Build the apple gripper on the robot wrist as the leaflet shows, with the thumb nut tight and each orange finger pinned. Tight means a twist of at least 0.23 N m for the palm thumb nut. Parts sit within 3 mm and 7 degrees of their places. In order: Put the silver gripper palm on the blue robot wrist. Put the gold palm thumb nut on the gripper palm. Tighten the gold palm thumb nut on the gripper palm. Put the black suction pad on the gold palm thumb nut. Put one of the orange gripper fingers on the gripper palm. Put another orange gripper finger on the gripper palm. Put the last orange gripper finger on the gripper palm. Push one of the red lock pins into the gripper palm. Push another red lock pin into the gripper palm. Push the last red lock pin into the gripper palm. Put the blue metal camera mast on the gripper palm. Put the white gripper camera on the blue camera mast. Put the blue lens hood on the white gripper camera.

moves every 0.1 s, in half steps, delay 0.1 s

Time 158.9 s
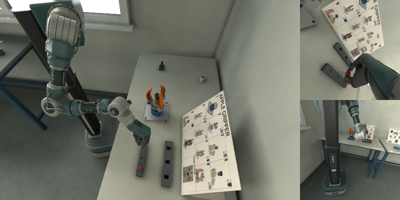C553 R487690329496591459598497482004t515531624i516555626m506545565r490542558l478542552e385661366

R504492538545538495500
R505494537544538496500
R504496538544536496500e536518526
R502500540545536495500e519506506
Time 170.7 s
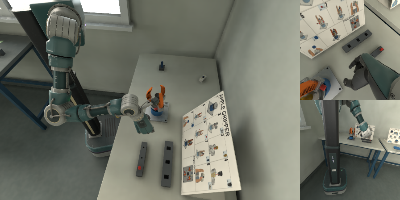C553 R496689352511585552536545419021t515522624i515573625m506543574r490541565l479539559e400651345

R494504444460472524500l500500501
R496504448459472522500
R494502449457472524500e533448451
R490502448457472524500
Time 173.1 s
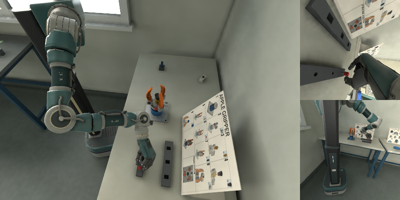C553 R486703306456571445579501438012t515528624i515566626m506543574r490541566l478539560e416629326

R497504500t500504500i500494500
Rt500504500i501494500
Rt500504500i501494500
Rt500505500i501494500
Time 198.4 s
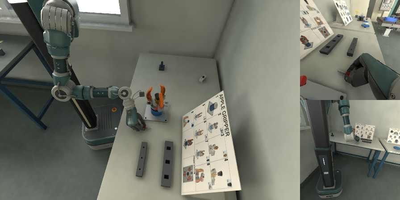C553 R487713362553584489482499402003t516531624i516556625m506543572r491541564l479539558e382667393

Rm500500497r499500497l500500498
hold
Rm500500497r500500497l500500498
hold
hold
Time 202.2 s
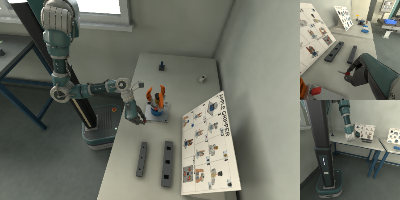C553 R488694362553585493491498400003t516532625i516556626m506544568r490541560l478541555e382663385

R538470491505446507500e502452411
R541470491505444507500e507444407
R541474493503444505500e515436409
R541476496503442505500
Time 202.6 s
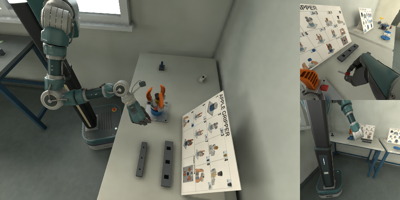C553 R497689360547587516530501405003t516532625i516556626m506544568r490541560l478541555e384652366

R541474499505442507500t501508498i501492498
R541478502505444507500t501509497i501492497m500500499l501500499
R543482506505444507500r499501499
R546486512505442507500
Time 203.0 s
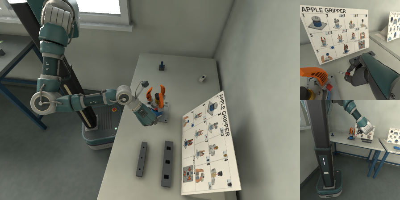C553 R505684361531588535566506426002t516533625i516556626m506544568r490541560l479541554e392635349

R546488514503442505500m500500499
R548490516503444505500
R548492516505444507500
R545496516503446505500
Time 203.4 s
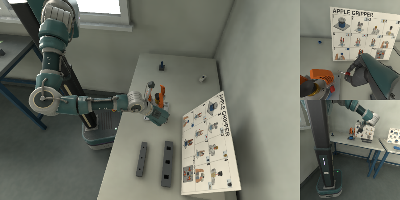C553 R515683364508588547591512460001t516534625i516556626m506544567r490542559l479541554e410618340

R542498522503446505500t499504499i501496499
R538502529503446505500t498498501i500502501m500499508r500498507l500498506
R484498497499514499500t498501501i500500501e481490491
R466496484t499502501
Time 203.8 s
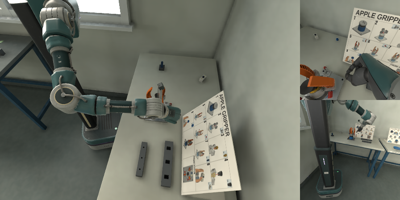C553 R523683368488587548598517495000t516538624i517552625m506543571r490540563l479539557e420622344

Rt500504500
Rt500504500
Rt500505498i501494498m500500499r500501499l501501499
Rt500506498i501492498m500500497r500500497l501500497
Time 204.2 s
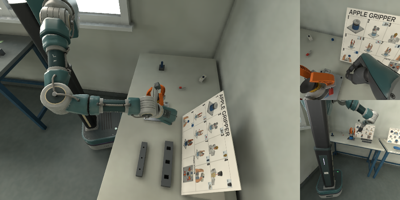C553 R518682366497588548596515478000t515540625i517552626m506543575r490540566l478539560e416619341

Rl501500497
Rt501506498m500500497r500500497l500500497
Rt501505499i501496499m500500497r500500497
Ri500498499r500501498l500501499
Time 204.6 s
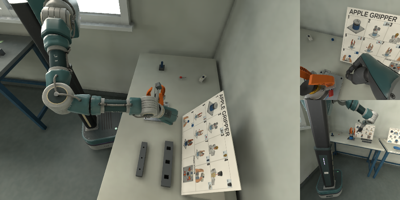C553 R519682366497588548596515478000t515539625i517550625m506543571r490540563l479539556e416619341

Ri500497499m500500499r500501500
Rt501508498i501494498r500501500
Rm500501499r500501499l500501499
Rm500501498r500501498
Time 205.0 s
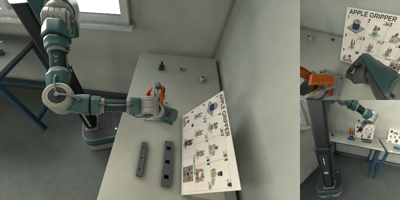C553 R519682366497588548596515478000t515540625i517551626m506543569r490541562l479540556e416619341

Rl500500498
Rm500500498r500500498
Rr500500499
hold
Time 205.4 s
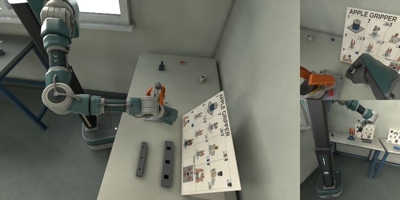C553 R519682366497588548596515478000t515541625i517551626m506544567r490541559l478540554e416619341

hold
hold
hold
hold
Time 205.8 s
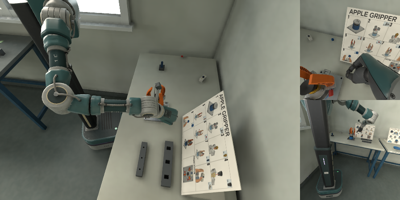C553 R519682366497588548596515478000t515541625i517551626m506544566r490541559l478540554e416619341

hold
hold
hold
hold
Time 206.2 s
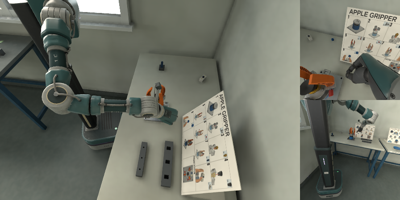C553 R519682366497588548596515478000t515541625i517551626m506544566r490541559l478540554e416619341

hold
hold
hold
hold
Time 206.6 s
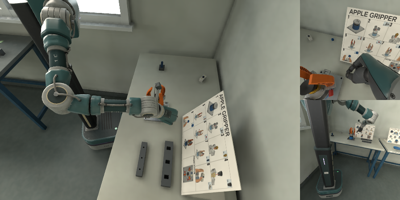C553 R519682366497588548596515478000t515541625i517551626m506544566r490541559l478540554e416619341

hold
hold
hold
hold
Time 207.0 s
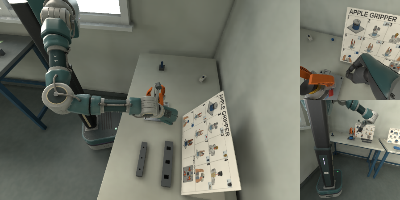C553 R519682366497588548596515478000t515541625i517551626m506544566r490541559l478540554e416619341

hold
hold
hold
hold
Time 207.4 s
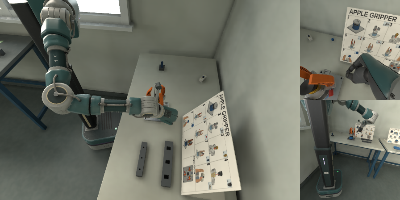C553 R519682366497588548596515478000t515541625i517551626m506544566r490541559l478540554e416619341

hold
hold
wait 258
R494500500500502497500
R481502491504516496500
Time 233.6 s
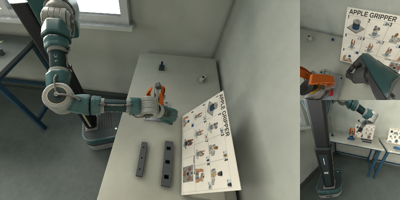C553 R519683366498588548596515478000t515541625i517551626m506544566r490541559l478540554e415619341

R465506482508532494500
R452510479508542491500
R445514483509548490500e415526505
R441514501512550489500e400568528
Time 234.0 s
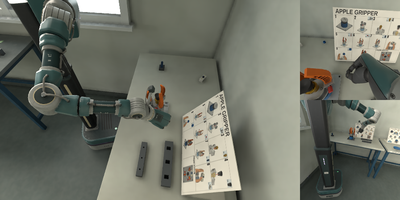C553 R512684362514585551589512456000t515541625i517551626m506544566r490541559l478540554e406616339

R439512518513552488500
R444510533512552489500
R450510544512552489500
R456510552512552489500
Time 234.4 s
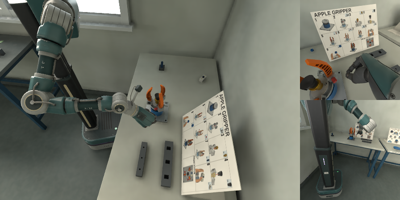C553 R501686365541578548567511426000t515541625i517551626m506544566r490541559l478540554e384636351

R462510557512550489500
R477508552508542491500
R491508543505530494500
R506504527504514498500
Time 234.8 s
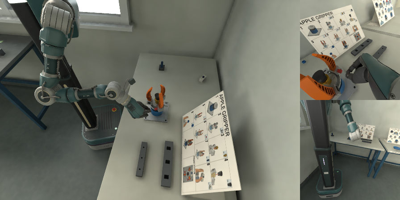C553 R494688376562570535537513408000t515541625i517551626m506544566r490541559l478540554e372660385

R511502512e513508506
R507500504500500500500e509500492
hold
hold
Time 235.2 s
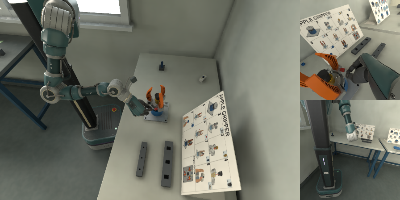C553 R496688377563570534535514407000t515541625i517551626m506544566r490541559l478540554e374662386

hold
R500500503
R500502503
hold
R500500503
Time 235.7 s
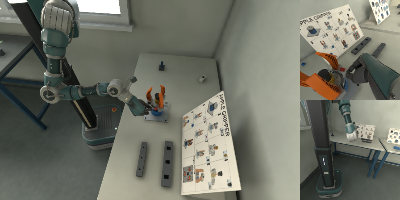C553 R496688378563570534536514408000t515541625i517551626m506544566r490541559l478540554e374662386

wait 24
R500500503
R506500503
R511500502
R513500504
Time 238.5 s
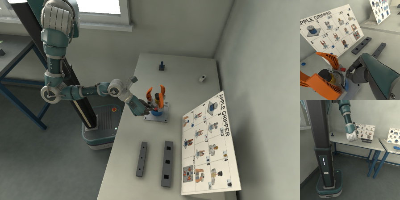C553 R497689378562570534535514408000t515541625i517551626m506544566r490541559l478540554e375662386

R512498505
R510498506
R510500506
R499500501
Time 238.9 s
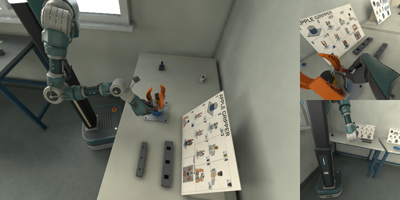C553 R499689378562570534535514407000t515541625i517551625m506544566r490541559l478540554e378663387

hold
hold
R500498503
hold
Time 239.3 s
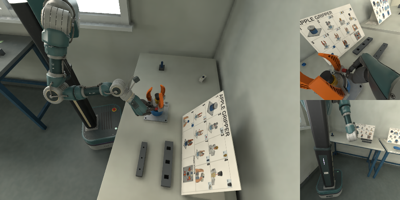C553 R499689378562570534536514408000t515541625i517551626m506544566r490541559l478540554e377663387

Rm500500501
hold
hold
hold
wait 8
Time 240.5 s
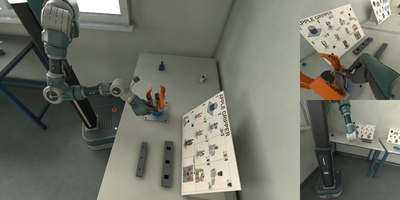C553 R499688378563570534536514408000t515541625i517551626m506544567r490541559l478540554e377663387

hold
hold
hold
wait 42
R492500500t501505498i501495498r500500501l501500501
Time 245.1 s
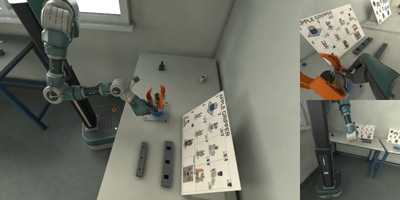C553 R499688378563570534536514408000t515541625i517551626m506544567r490541559l478540554e377663387

R481502497t500498499i499502500m500500502r500500502l501500502
R461502487500498500500t500488500i498513501m500499505l500500502
R442500475497494500500t500484500i498518501m500500506r500500502l501498503
R428504455490482502500i499515499m500500505r500500502l501498503e427434438
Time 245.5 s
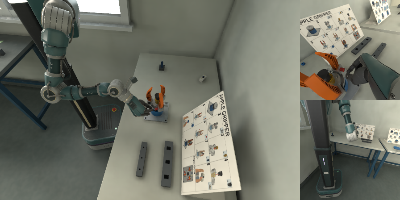C553 R495689377562570535536514408000t515537624i516555626m506544570r490541561l479540555e373661386

R421508438483470504500i500508499r500500502e425400404
R420508431479462505500r500500502
R421506435478460507500r500500502l500501501
R430508443478464507500
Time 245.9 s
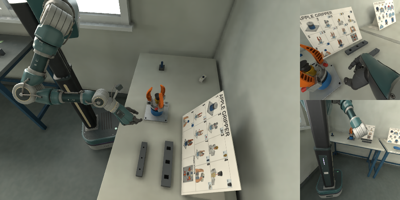C553 R478691365553576538553505416017t515524624i515569625m506544574r490541563l479538558e357642369

R436510451481466507500e486386434
R444510458485470505500r500499501l500500501e488424465
R453508466486478504500e479472503
R460506473489482503500r500499501e476502521
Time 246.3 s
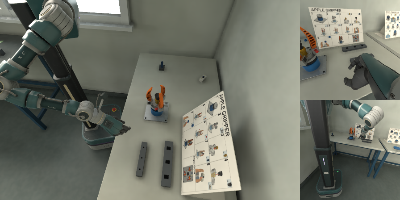C553 R463693353539584539573497432018t515524624i515569625m506544574r490541565l479539559e351619357

R460506475489480503500e479508521
R460506475489478503500e481504518
R450510472486476504500e480502520
R442514469483472504500e478518534
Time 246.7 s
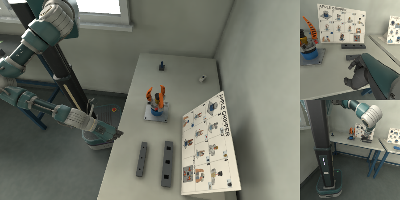C553 R454694347532588537582494444018t515524624i515569625m506544574r490540566l479539560e346620362

R430516470482468505500e475544555
R419514471479464505500e478560569
R409516473478460507500e485558567
R404518476478460507500e495552560
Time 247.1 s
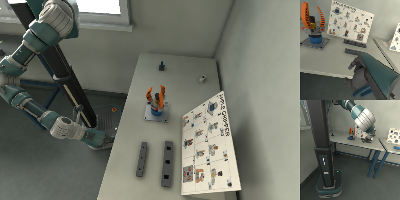C553 R438698339521593530593491465018t515524624i515569625m506544574r490540566l479539560e340627373

R402520477476460508500e497534543
R402520477476458508500e492506517
R405516477476458508500
R403516480476460508500
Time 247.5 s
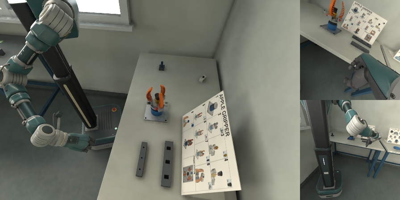C553 R416702333509598518600492496018t515524624i515569625m506544574r490540566l479539560e338634383

R410514487478462507500
R424510492482468505500e494496510
R447506496488478505500e499508513
R469506499493488505500e502508507
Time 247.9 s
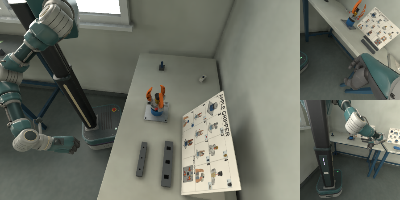C553 R395705329501600503597499525018t515524624i515569625m506544574r490540566l479539560e335632386

R486504498497494503500
R494502500499496501500
hold
R503498503
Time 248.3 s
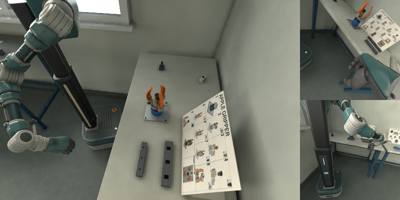C553 R391706329499600500595500530018t515524624i515569625m506544574r490540566l479539560e335632386

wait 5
R501498501
hold
hold
hold
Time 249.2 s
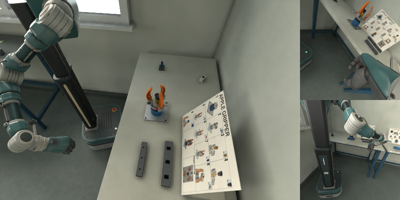C553 R392706328499600500595501530018t515524624i515569625m506544574r490540566l479539560e335632386

B495502500
B485506500
B474510500
B464514499
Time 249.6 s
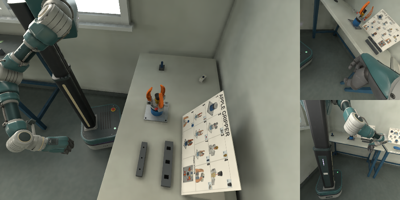C553 R387706329499600500595501530018t515524624i515569625m506544574r490540566l479539560e329632387

B457517499
B453518500
B452518500
B454518500
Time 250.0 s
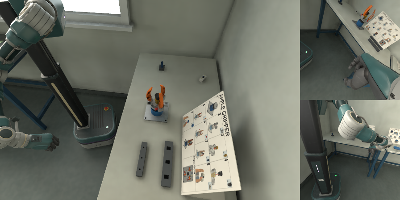C553 R364706333499600500595501530018t515524624i515569625m506544574r490540566l479539560e308632390

B459516500
B467513500
B476509500
B487505500
